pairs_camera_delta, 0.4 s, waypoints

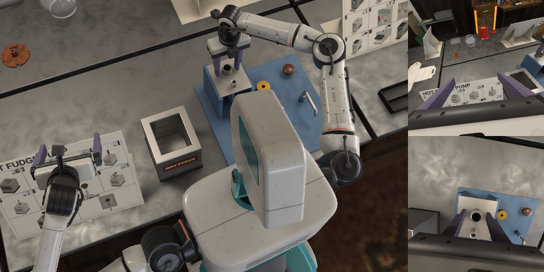R 78 -228 1548, 1 43 90, 93 -33 15, 60. L -348 21 1182, -18 -43 88, 97 -21 9, 128. Base. Camera 1460, -1 -43 -90

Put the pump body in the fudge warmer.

R: position x=+2 y=+0 z=+1 | L: position x=+1 y=+0 z=-1 rotation rx=-0.1 ry=-0.1 rz=-0.1 | base forward=+0 left=+0 turn_left=+0.0
